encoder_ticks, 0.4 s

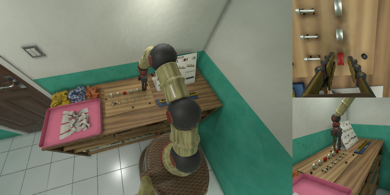R joints -3 35 28 78 0 39 -87, 677 38 62, 0 0 -100, 100 0 0, 32. Torso joints 255. Base. Camera 46 175 931, 50 -13 -86, -25 -97 0
2010,2445,2363,2936,2049,2490,1063,32,255,0,0,2048

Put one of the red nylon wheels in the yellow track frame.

2012,2444,2363,2937,2048,2490,1062,8,255,0,0,2048
